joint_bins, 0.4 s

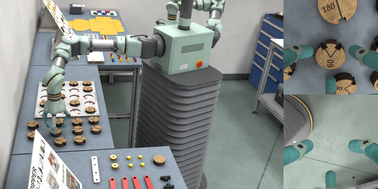R joints 115 49 -108 116 -106 101 -73, 432 -236 179, 0 0 -100, 27 -96 0, 59, tips 0 -38 147, 33 19 147, -33 19 146. L joints 92 62 100 88 -64 -93 -28, -28 719 39, 0 0 -100, 6 -100 0, 60, tips 0 38 146, 33 -19 147, -33 -19 146. Torso joints 330. Base. Camera -1297 1137 932, 73 -50 -47, -53 -84 8

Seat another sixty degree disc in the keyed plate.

125 128 127 129 126 126 130 106 128 128 128 128 128 128 128 128 128 110 129 146 126 134 132 126 107 128 128 128 128 128 128 128 128 128 133 128 128 128
